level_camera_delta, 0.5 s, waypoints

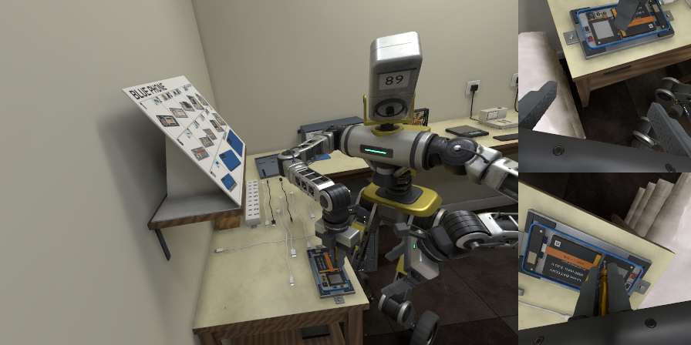R 134 552 545, 0 100 0, 63 0 -77, 9. L 245 544 476, -54 79 29, 47 0 88, 110. Base. Camera 612, -7 41 91, 99 17 0

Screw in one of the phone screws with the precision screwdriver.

R500502500500623500491 L500500500 B500500500
